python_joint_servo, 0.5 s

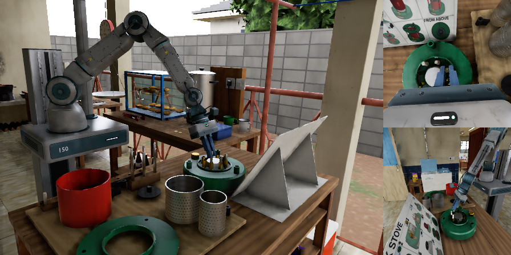R joints -57 45 -23 104 -7 13 49, 554 327 925, 45 1 -89, 0 -100 -1, 9. Torso joints 591. Camera 1156 -418 1279, -67 70 -26, 72 69 2
arm.servo_j([-0.986, 0.784, -0.397, 1.813, -0.118, 0.226, 0.863])
arm.gripper.move(0.009)
torso.move(0.591)

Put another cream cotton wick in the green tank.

arm.servo_j([-0.984, 0.804, -0.393, 1.810, -0.114, 0.209, 0.867])
arm.gripper.move(0.008)
